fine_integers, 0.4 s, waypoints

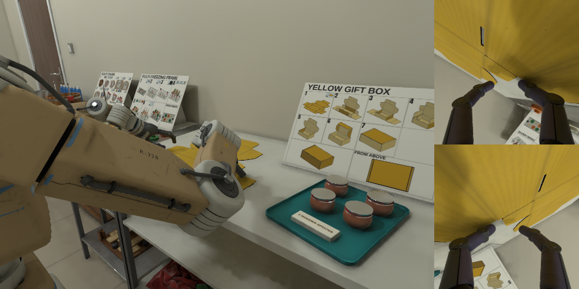R 631 -141 828, 75 20 -63, 19 85 49, 41, tips 0 -28 146, 0 30 147. L 638 212 828, 77 -8 -63, -32 81 -49, 42, tips 0 29 146, 0 -30 147. Base. Camera 4 -608 1178, 71 62 -33, 65 -76 -3
63105,-14063,82762,4887,22573,5043,4127,0,-2791,14560,0,2997,14656,63786,21236,82818,-6627,21959,-4227,4238,0,2860,14587,0,-3038,14683,0,0,0

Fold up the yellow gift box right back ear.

57241,-16431,81762,4793,22781,4960,5271,0,-3917,14673,0,3093,14723,57922,18868,82818,-6689,22136,-4274,5295,0,3871,14685,0,-3012,14691,-2,2,2
